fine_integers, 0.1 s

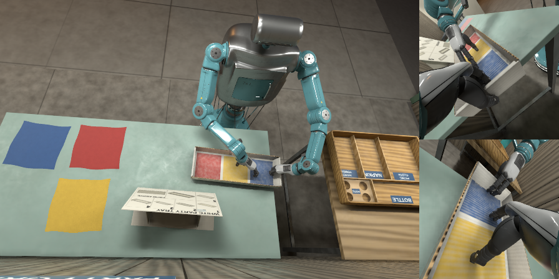R 551 -3 815, 7 -1 -100, 43 90 2, 96, tips 16 -9 122, 21 105 124, 4 106 125. L 566 182 821, 0 6 -100, 8 100 6, 26, tips 15 -29 125, 21 -71 126, 4 -71 125. Base. Camera 960 -376 2076, -42 11 -90, 0 99 13
55075,-336,81510,6851,29943,88,9600,1614,-929,12182,2108,10547,12430,412,10649,12526,56636,18198,82093,1234,31371,911,2636,1526,-2928,12478,2141,-7053,12602,402,-7075,12508,0,0,0

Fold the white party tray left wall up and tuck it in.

54690,-710,79824,6850,30163,-474,8512,1625,-746,12281,2098,10508,12397,591,10050,12732,56787,18492,81997,1224,31350,-55,966,1524,-3400,12441,2128,-6779,12569,403,-6999,12535,2,-8,-2
